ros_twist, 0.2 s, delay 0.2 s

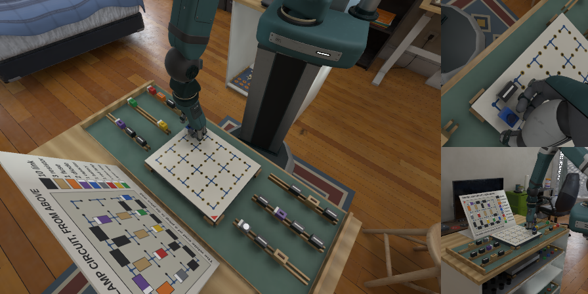R 425 -200 83, -13 -59 -80, 18 78 -60, 19, tips 15 40 124, 23 73 99, 5 76 104. Base. Camera 785 68 599, -53 -20 -83, -43 90 5

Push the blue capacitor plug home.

twist: {linear: {x: 0.001, y: 0.044, z: 0.003}, angular: {x: 0.00, y: 0.00, z: 0.00}}
gripper: {position: 0.020}
thumb: {thumb_x: 0.000, thumb_y: 0.000, thumb_z: 0.000}
index: {index_x: 0.000, index_y: 0.000, index_z: 0.000}
middle: {middle_x: 0.000, middle_y: 0.000, middle_z: 0.000}
cmd_vel: {linear: {x: 0.000, y: 0.000}, angular: {z: 0.00}}
